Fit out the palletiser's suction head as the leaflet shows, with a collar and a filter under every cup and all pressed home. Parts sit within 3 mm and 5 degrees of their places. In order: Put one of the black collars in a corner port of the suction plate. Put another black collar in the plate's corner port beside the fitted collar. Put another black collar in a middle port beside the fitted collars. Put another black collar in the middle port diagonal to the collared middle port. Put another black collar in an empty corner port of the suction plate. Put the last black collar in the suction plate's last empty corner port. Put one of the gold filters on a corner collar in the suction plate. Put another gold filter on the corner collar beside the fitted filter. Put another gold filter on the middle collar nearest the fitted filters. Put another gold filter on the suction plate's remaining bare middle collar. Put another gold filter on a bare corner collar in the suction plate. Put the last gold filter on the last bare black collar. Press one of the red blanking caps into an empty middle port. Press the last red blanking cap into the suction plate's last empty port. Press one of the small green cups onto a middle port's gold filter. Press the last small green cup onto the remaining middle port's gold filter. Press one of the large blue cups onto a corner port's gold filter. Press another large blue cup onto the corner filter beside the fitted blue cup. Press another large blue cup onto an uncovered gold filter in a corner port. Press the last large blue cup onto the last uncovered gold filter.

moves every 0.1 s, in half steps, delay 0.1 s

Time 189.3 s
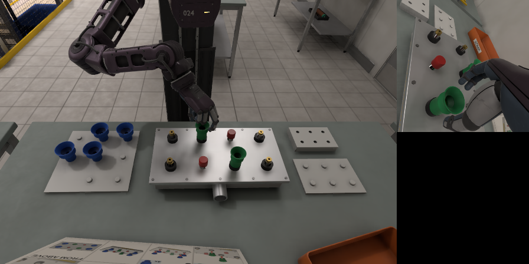C548 R504609360500599488583494445059t513504605i520575605m505575606r492534555l482534549e423581399

R416478513502500499500
R394498517t500499500
R384512519
R383522517503500501500
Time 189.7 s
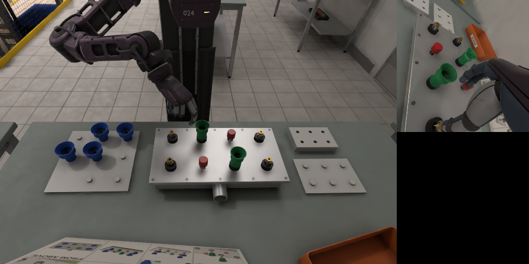C548 R485607363500599489583493445062t513502605i520577605m505577606r492534555l482534549e407575409

R383528517
R385534516502500499500l500500501
R387542517502500499500
R391548516504500498500
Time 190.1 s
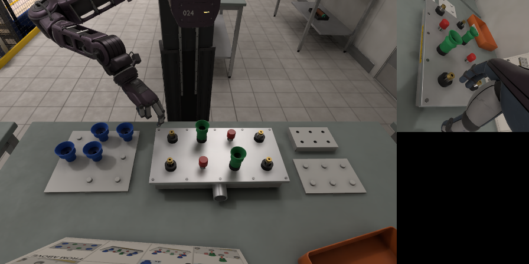C548 R463613366501599490583494445063t513502605i520577605m505577606r492534555l482533550e392564424

R397550515l501499500
R414548512
R436540509
R463526506501500502500
